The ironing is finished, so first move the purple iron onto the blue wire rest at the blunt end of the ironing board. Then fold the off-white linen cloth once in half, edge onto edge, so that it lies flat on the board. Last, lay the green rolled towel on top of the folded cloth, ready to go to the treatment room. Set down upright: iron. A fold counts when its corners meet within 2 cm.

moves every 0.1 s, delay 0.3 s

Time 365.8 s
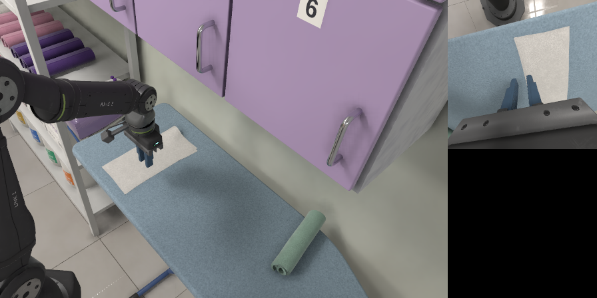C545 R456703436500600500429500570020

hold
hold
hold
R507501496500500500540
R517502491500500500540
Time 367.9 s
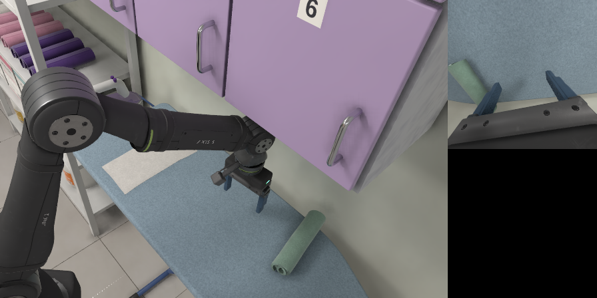C545 R525700404499600500423499564095

R548505475
R543505478500498499500
R533504483
R522502489
R511501495500500500500
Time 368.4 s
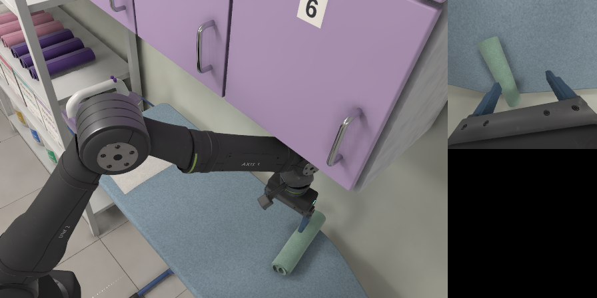C545 R551702391500600500421500561095

hold
hold
R500500500
R500501500
R500507499
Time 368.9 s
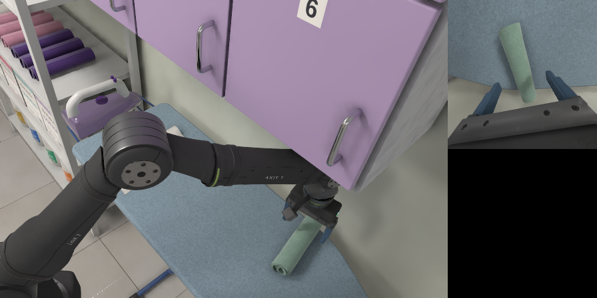C545 R561703386500600500420500560095

R500514499
R500520499
R500523499
R501524499
R501524499
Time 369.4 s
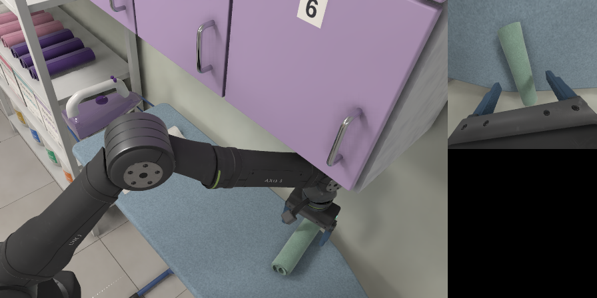C545 R561706386500600500420500560095

R500522500
R500516500
R500510501
hold
hold
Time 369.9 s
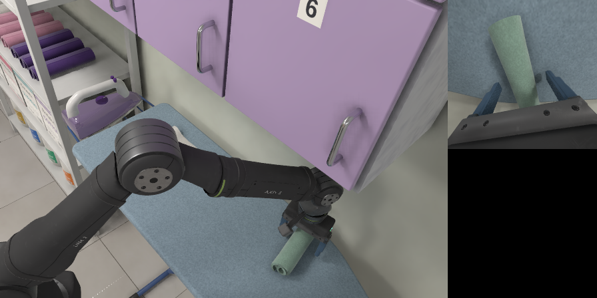C545 R561719386500600500420500560095

hold
R500499500500500500460
R500500500500500500460
R500500500500500500460
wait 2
R500500500500500500460
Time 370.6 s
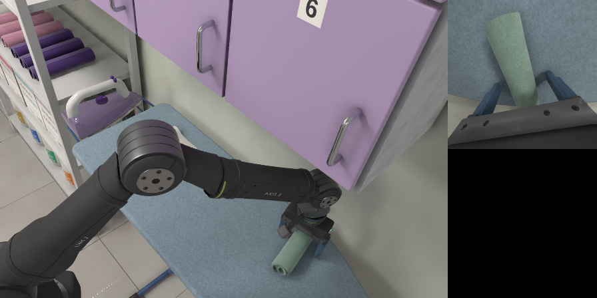C545 R561720386500600500420500560095

R500500500500500500472
hold
hold
hold
hold
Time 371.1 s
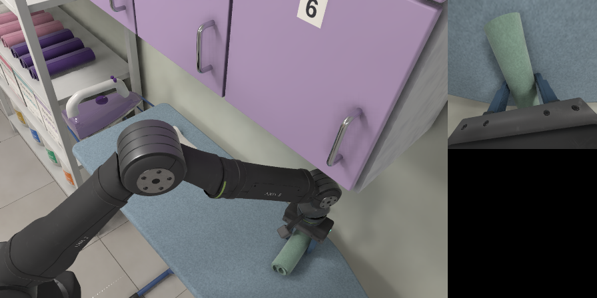C545 R561720386500600500420500560053

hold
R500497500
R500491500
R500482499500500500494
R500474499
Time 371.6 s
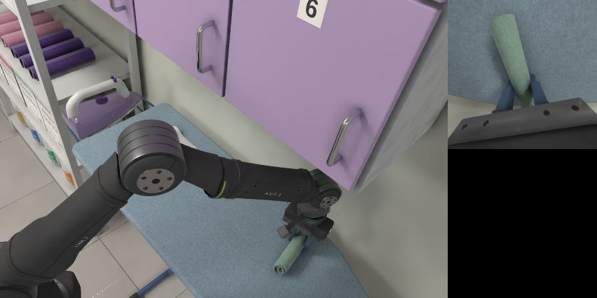C545 R561720386500600500420500560033

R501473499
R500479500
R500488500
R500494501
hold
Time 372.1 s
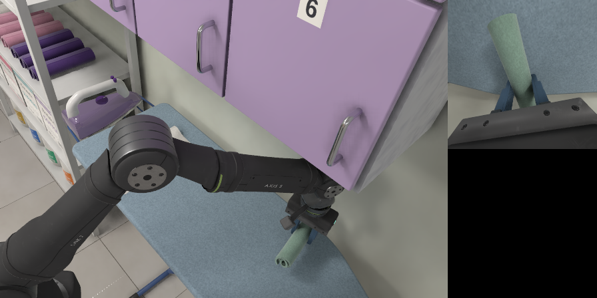C545 R561711385500600500420500560036

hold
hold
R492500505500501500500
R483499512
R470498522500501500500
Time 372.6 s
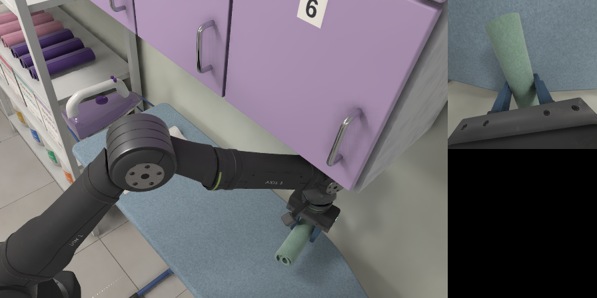C545 R561708386500600500420500560045

R460499528500502500500
R453498533500502500500
R453499532500502500500
R452499534500502500500
R453499533500502500500
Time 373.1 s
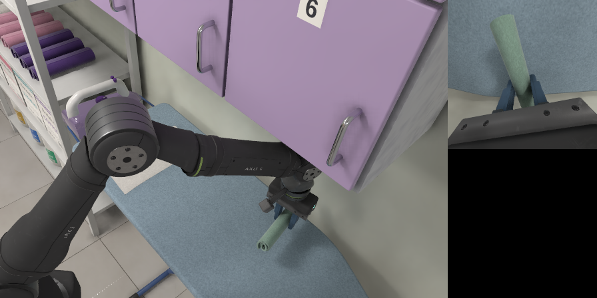C545 R548707395500600500421500562032

R454498533500502501500
R452498534500502501500
R452499533500502501500
R451498532501502500500
R453498531501502500500
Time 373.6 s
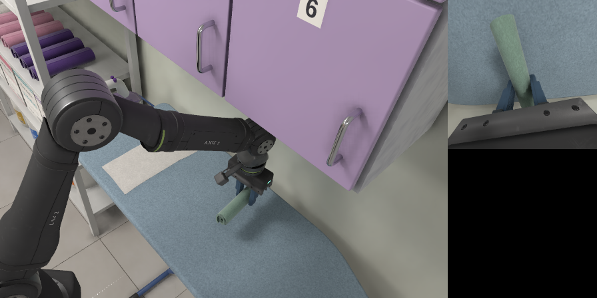C545 R523707412500600499424501565032

R452498532500502500500
R455499532500502501500
R454498533500502501500
R455499533500502500500
R454500533501502500500
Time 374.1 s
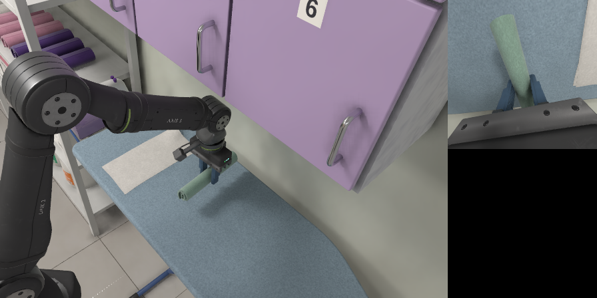C545 R501706427501600500426501567032

R453499532501502501500
R452497532500502501500
R451497534500502500500
R453499533500502500500
R463510526501502501500
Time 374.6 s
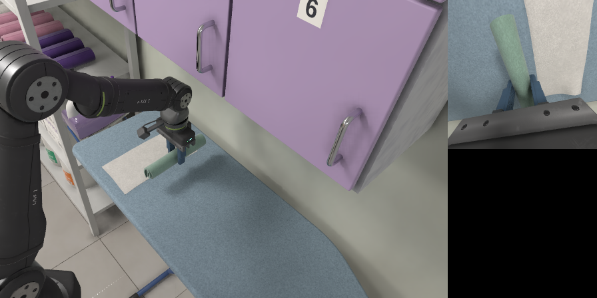C545 R474706445500600500429500570032

R475522518
R487529509
R495528503500500500500
R499524500
R501515499
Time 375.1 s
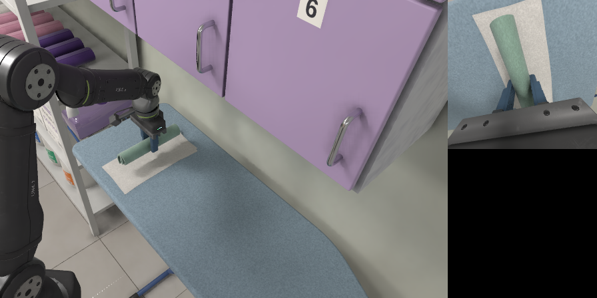C545 R455711458500600500431500572032

R501507499
hold
hold
hold
hold
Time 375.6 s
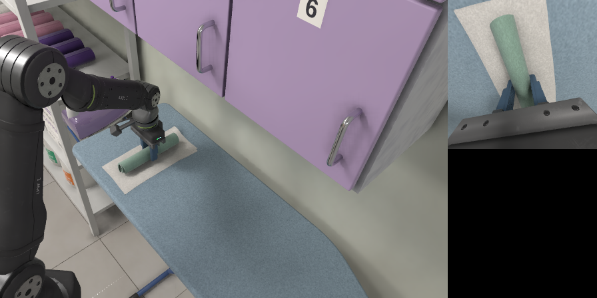C545 R454720458500600500431500572032

R500500500500500500540
R500500500500500500540
R500500500500500500540
R500500500500500500540
R500500500500500500538
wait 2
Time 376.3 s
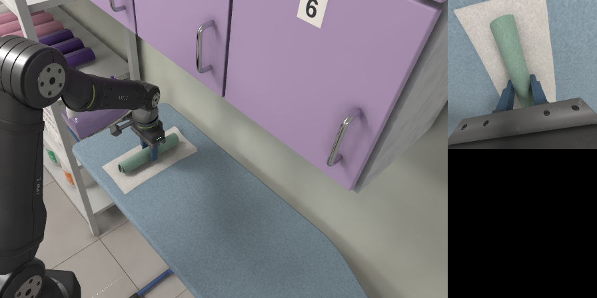C545 R454720458500600500431500572042

hold
hold
hold
R500498500
R500491499
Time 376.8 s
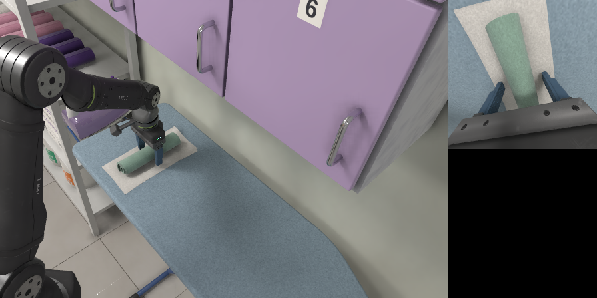C545 R454720458500600500431500572080

R500481499
R498469499
R495460496
R486458487
R476462478
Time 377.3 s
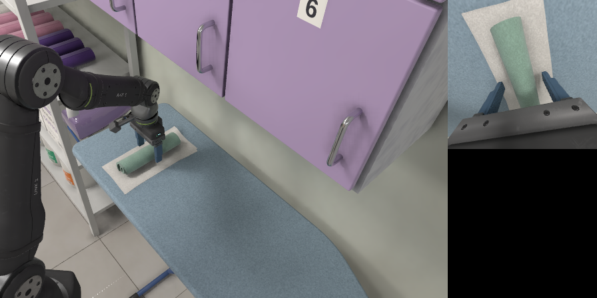C545 R454714458500600500431500572080

R470466472
R471471471
R477479477
R483487484
R492495493
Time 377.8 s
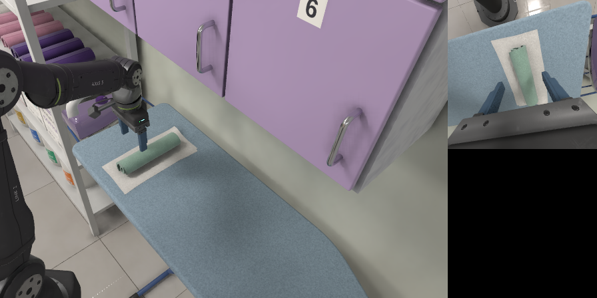C545 R444695449500600500431500572080

R497498497
R500500500
hold
hold
hold
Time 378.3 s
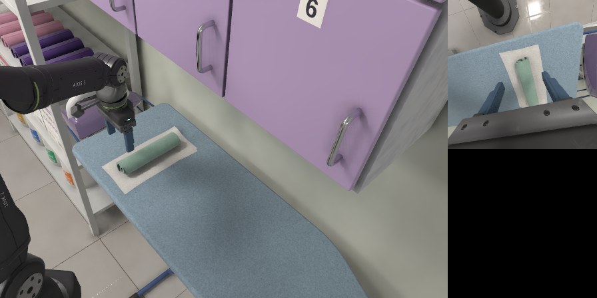C545 R439690443500600500431500572080

hold
hold
hold
hold
hold
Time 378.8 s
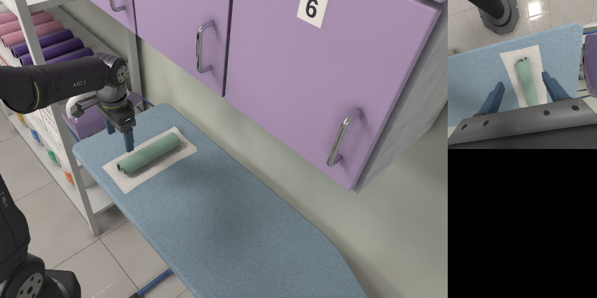C545 R439690443500600500431500572080

hold
hold
hold
hold
hold
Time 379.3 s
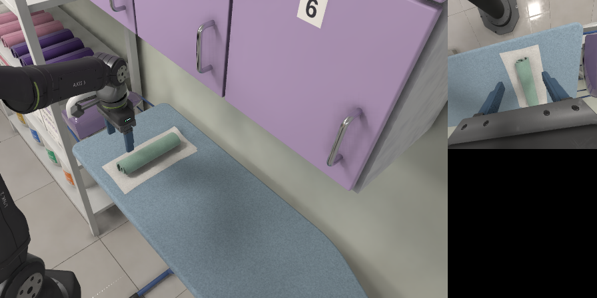C545 R439690443500600500431500572080

done
